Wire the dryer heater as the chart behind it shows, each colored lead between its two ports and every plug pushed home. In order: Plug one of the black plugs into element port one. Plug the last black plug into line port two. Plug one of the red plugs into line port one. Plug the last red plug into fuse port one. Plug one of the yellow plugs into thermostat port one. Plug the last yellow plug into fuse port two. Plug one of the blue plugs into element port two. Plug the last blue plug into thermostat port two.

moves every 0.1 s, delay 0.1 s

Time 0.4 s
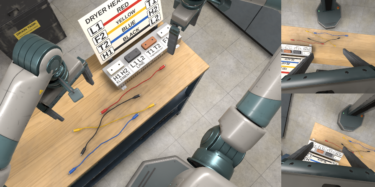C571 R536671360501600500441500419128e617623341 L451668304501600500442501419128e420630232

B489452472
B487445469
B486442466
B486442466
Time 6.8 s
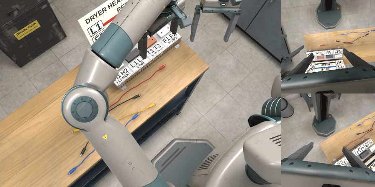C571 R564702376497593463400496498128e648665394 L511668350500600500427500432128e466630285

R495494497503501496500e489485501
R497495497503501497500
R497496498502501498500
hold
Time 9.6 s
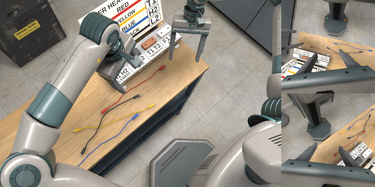C571 R536709354495590457400499510089e621659398 L484678319523597502459512410089e432637241

R456511464494505502494 L457516449498483489494
R455511463494505501500 L456516449498483489500
R455512463494505501495e456505498 L456515450498482489495e484532431
R456512463495505502500 L456515450498482488500
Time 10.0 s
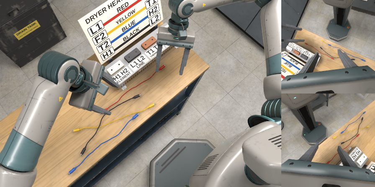C571 R519713340491587451401499516078e606661399 L468684300537593507482515403078e424648217

R457512464495506502494 L456515450498482489494
R458511464495506502500 L456516450498483489500e498531435
R457511464495505502494 L455517450498482489494
R457511464495505502500 L455516449498482489500
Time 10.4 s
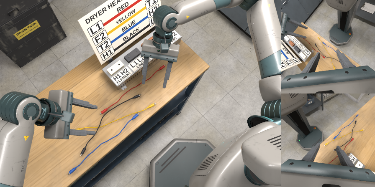C571 R505717329487584447402499522066e592662397 L452690284547587514504514401066e422658194

R456512464495505502495e455509490 L455516448498482489495
R456512463494505501500 L455515449499483489500
R456513463494505501494 L455516449499483489494
R456513464495505502500 L454516450498482489500
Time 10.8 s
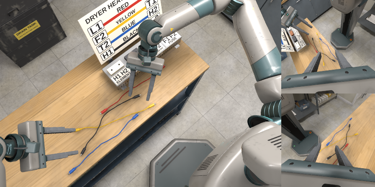C571 R491721318484581443404499526055e577666393 L439694269553582522523511403055e426667175

R457512466495506502495e459513484 L455516452498482489495
R460511468495505502500 L458515454498483490500
R464510471495505502494 L463513458498485491494
R470508475496504502500 L470511464499488493500
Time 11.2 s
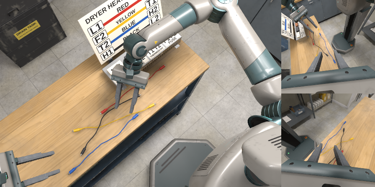C571 R475726306479577439405500532044e564670388 L422701252559574533545504411044e431673163

R476505480497504501494 L476509472499490494494
R484503486 L484506480499493496500
R490502491 L490503487499495498500
R495501496499501501500
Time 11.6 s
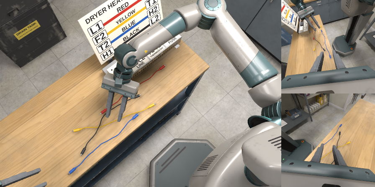C571 R468727300477575438406501535038e558672385 L415703244560571538554500416038e433675159

hold
L501499500
L501499500
hold
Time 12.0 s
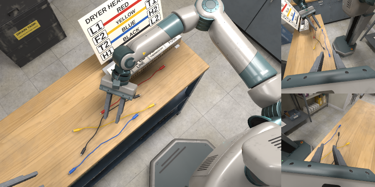C571 R467728300476574437407500536038e557673385 L414704243559571539555500416038e433675158

hold
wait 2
R503499501 L503498501
hold
L503497501
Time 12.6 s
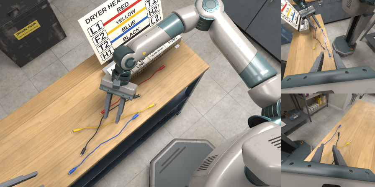C571 R468728300476574437407500536038e558673385 L414704244559571539555500416038e433675158

hold
L502498500
hold
hold
R496501496500500500503
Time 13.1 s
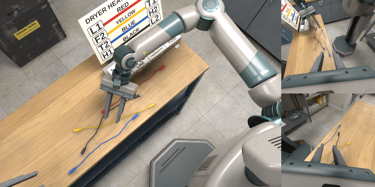C571 R468728300476574437407500536039e558673385 L414703244559571539555500416038e433675158

R489505490500501500497e486501491
R480510481
R472514474499502501494
R467516469498503501500
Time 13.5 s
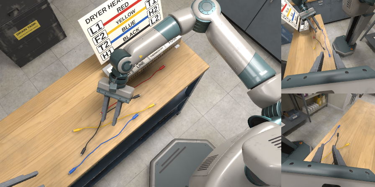C571 R462731295476574437407500536033e552674381 L414703244559571539555500416038e433675158

R464518467
R465519467498503501500
R466519467498503502496
R467520468498504502500e468515470
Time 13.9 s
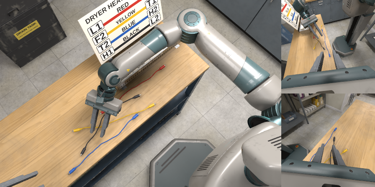C571 R450737285474572436408501539029e540679372 L414703244559571539555500416038e433675158

R468519469
R472515474499503501500
R479511480
R488506489
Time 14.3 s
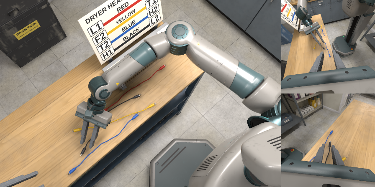C571 R440743276471571436409501542029e532683363 L414703244559571539555500416038e433676158

R495502495500501501503
hold
R501499500500500501495
hold
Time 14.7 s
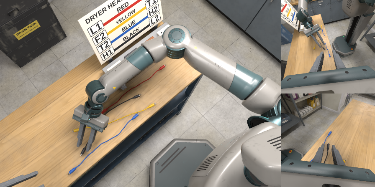C571 R438744274470571436409500542028e531684362 L415703244559571539555500416038e433676158

hold
hold
hold
R502498500
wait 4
R500502499500501500500
R499504497
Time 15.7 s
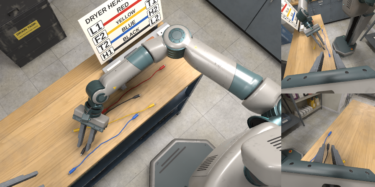C571 R438744274470571436409500542027e531684362 L414703244559571539555500416038e433676158

R498508495
R498510494500501500500
R498511494
R498512494500501500500
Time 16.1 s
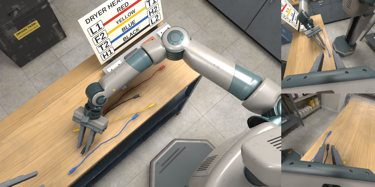C571 R437747273470571436410500543027e529686360 L414703244559571539555500416038e433676158

R499510495
R499509496500501500500
hold
hold
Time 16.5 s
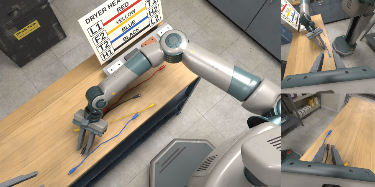C571 R436750271469571437410500544027e528688359 L414703244559571539555500416038e433676158

hold
hold
R501500500500500500473
hold
hold
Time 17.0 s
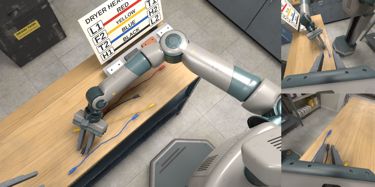C571 R436750272469571437410500544011e528688359 L414703244559571539555500416038e433676158

R502500499
hold
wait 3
R502497500 L502499501
R503494502501499501500 L502499503
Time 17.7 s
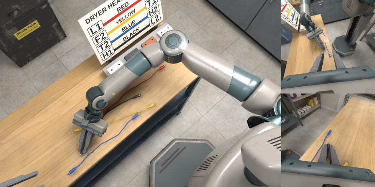C571 R436750271469571437410500544011e528688359 L414703244559571539555500416038e433676158

R504487504503498501500 L503500506e497496506
R506480508504498501500 L503500509
R508473511506497501500 L505500513
R510469514508495502500 L505501516500499500500
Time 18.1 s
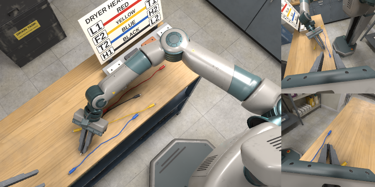C571 R437745273469573439410498543011e529683360 L415704246559571539555500416038e432675160

R511469517510493502500 L506502520
R511472520512492502500 L506503524
R512475523514492502500 L507504527500499500500
R512476526515491503500 L507504529
